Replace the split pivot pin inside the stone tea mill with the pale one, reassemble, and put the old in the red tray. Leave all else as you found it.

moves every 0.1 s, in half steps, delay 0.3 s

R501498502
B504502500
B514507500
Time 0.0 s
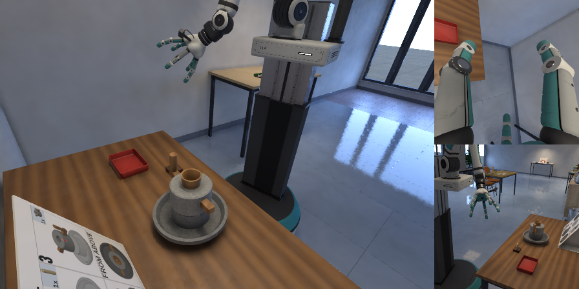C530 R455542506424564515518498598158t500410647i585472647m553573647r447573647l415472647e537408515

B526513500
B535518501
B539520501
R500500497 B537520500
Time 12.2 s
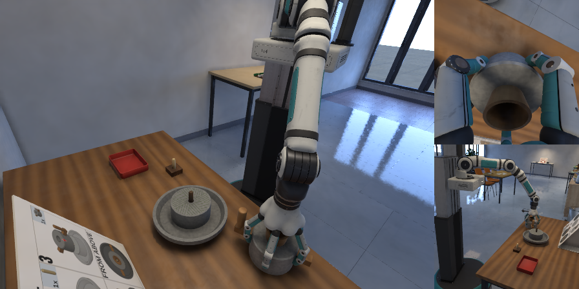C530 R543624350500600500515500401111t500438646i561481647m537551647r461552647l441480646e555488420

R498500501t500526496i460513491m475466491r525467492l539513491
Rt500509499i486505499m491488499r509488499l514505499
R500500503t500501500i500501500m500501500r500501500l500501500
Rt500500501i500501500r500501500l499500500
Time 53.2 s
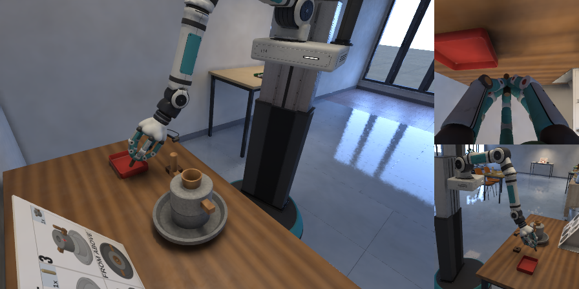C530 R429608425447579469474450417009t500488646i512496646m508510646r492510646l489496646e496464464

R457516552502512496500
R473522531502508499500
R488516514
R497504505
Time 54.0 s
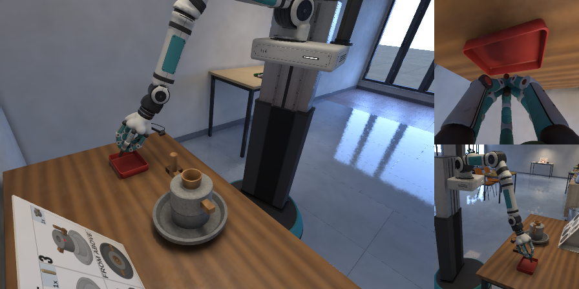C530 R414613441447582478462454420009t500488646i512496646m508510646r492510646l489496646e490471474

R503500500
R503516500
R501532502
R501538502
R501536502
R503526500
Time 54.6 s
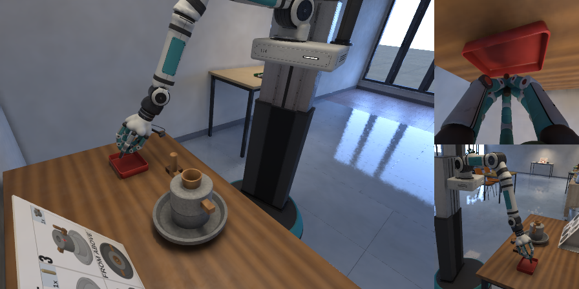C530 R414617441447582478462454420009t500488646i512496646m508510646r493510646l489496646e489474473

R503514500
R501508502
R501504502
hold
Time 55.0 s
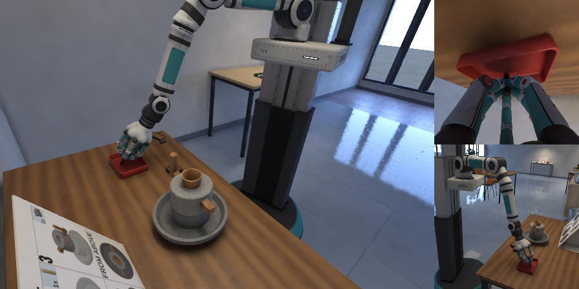C530 R414623441447582478462454420009t500488646i512496646m508510646r493510646l489496646e489480473

hold
hold
hold
Rt500505498i492503496m496494496r504495497l508503496
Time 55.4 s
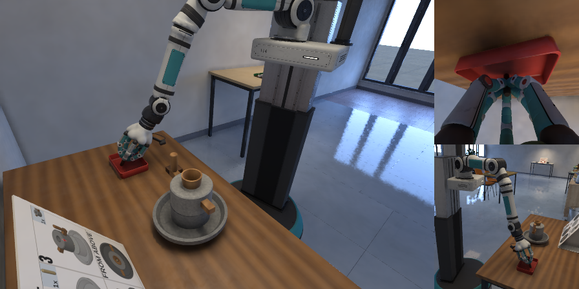C530 R414624441447582478462454420009t500488646i512496646m508510646r493510646l489496646e489481473

Rt500499500i499500500m500499500r500499500l501500500
Ri501500500m500501500r500501500l499500500
Rm500501500r500501500
Rt500500499i501500499m500501499r500501499l499500499
Rt500499499m501501499r499501499
Rt500495500i505498500m503504500r497504500l495498500
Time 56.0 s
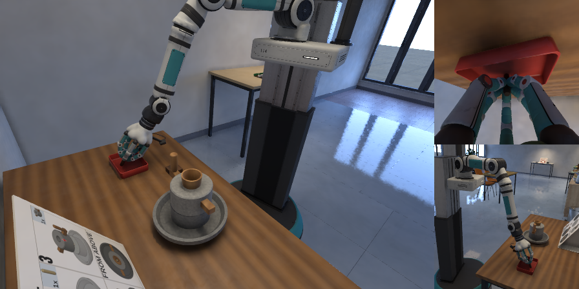C530 R414624442447582478462454420012t500486646i514495647m509512647r492511646l487496647e489481473

Rt500491501i508497500m506507500r494507500l490497500
Rt500488501i511496500m507509501r493509501l488496500
hold
hold
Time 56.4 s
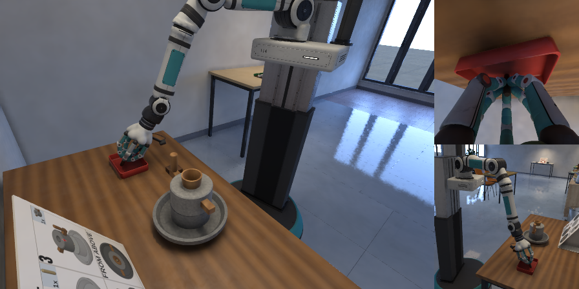C530 R414624441447582478462454420018t500483646i516495646m510514646r490513646l485495646e489481473

hold
R501486502i501500500
R501464502
R508438504
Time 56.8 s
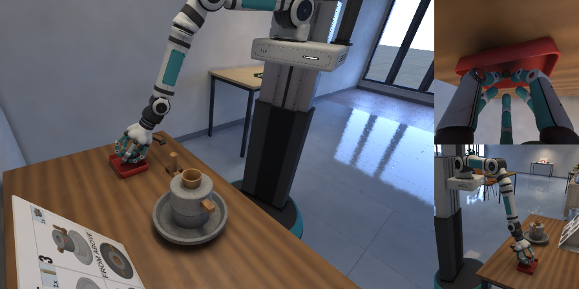C530 R414624441447582478462454420037t500473646i525491646m516522647r484521647l475492646e489481473

R522416508498500501500
R537408514498500504500
R550412522497500505500
R561418526498500507500
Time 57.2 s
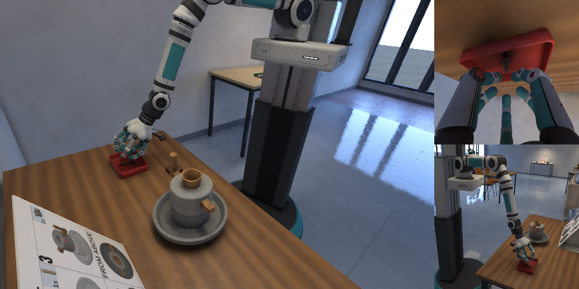C530 R415615442447582477462453420038t500473646i526491646m516522647r484521647l474492646e490469474

R566422529498500507500
R561432526498500507500
R547448521497500505500
R530468512
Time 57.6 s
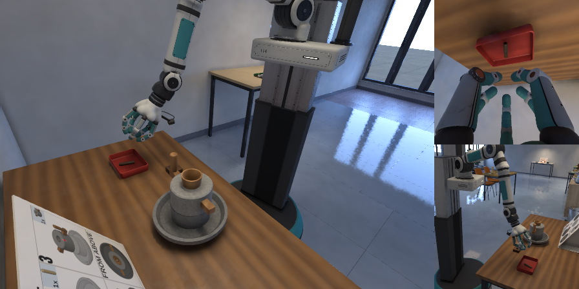C530 R426596447443579476464450421038t500473646i526492646m516522647r484521647l474492646e496449476

R512486506
hold
R501498502
hold
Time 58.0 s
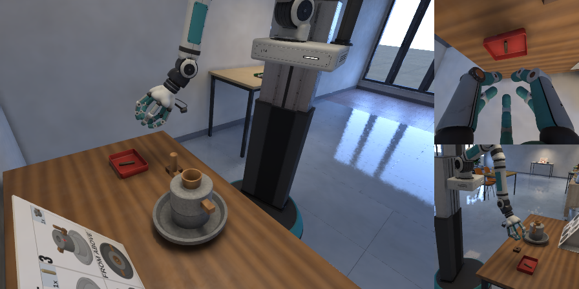C530 R435586450441577475466448422038t500473646i526492646m516522647r484521647l474492646e500441478

hold
hold
hold
hold
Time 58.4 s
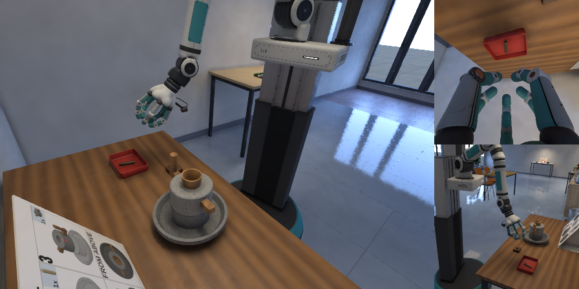C530 R435586450441577475466448422038t500473646i526492646m516522647r484521647l474492646e500441478

hold
hold
hold
hold
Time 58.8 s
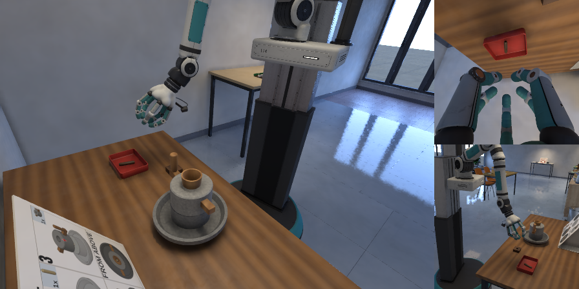C530 R435586450441577475466448422038t500473646i526492646m516522647r484521647l474492646e500441478

hold
hold
hold
hold
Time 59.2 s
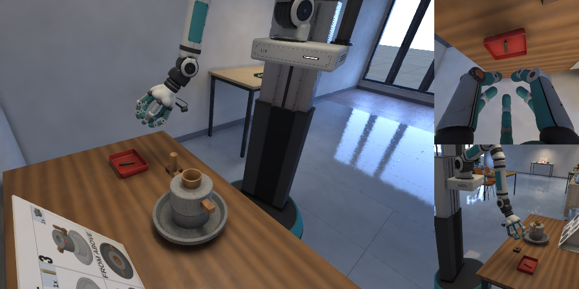C530 R435586450441577475466448422038t500473646i526492646m516522647r484521647l474492646e500441478

done
